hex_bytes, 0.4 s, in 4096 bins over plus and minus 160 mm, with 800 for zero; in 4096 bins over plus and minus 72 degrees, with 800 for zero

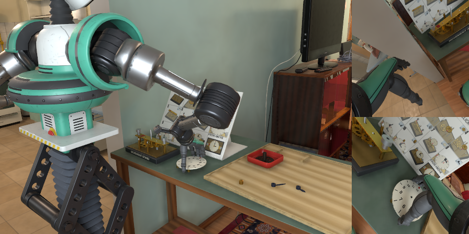R 30 547 1160, 3 100 3, 40 -4 91, 96, tips 15 -17 120, 22 110 122, 4 109 125, -13 108 121, -28 99 105. L -455 449 1377, 0 100 0, -68 0 -73, 96, tips 15 12 123, 21 -106 124, 4 -106 125, -13 -107 122, -28 -104 102. Base. Camera 1390, -1 29 96, 100 5 0

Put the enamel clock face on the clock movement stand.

8087F97F2800800800000800800800800800800800800800800800800800800800800800800800800800000800800800800800800800800800800800800800800800800800800
